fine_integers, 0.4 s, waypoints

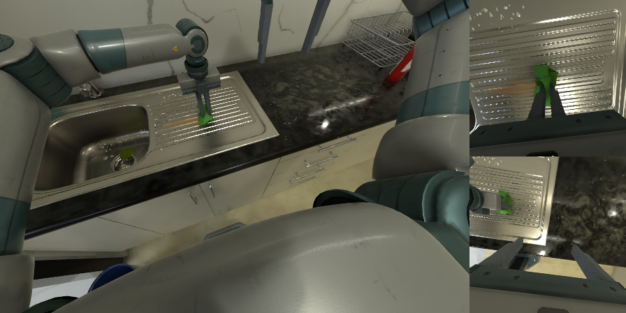R 515 -313 246, 0 0 -100, 0 -100 0, 128. L 608 -79 15, 0 1 -100, 1 -100 -1, 12. Camera 120 -25 461, 49 -18 -85, -34 -94 0
51529,-31255,24581,-31397,5,21,12800,60823,-7860,1544,-31357,-140,-33,1158

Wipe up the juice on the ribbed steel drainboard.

51535,-31310,24558,-31404,5,10,12800,62107,-6598,1245,-31402,-124,1,587
